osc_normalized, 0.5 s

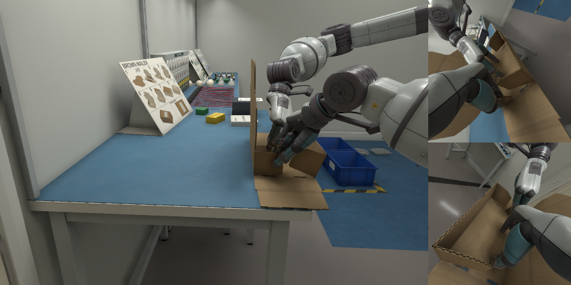R 751 -15 23, 24 0 -97, 2 100 0, 46, tips 20 12 153, 21 102 154, 9 54 89. L 753 130 49, 53 6 -85, -11 99 0, 0, tips 21 -49 152, 25 -67 155, 9 -56 78. Base. Camera 870 829 332, 6 -94 -32, -100 -7 0

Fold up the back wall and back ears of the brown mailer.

[0.000, 0.000, 0.000, 0.000, 0.000, 0.000, 0.26, 0.000, 0.000, -0.006, 0.000, 0.000, 0.000, 0.000, -0.002, 0.008, 0.001, 0.001, -0.065, 0.000, 0.000, 0.000, 1.00, 0.017, -0.094, -0.043, 0.017, 0.092, -0.048, 0.000, 0.000, 0.007, 0.000, 0.000, 0.000]
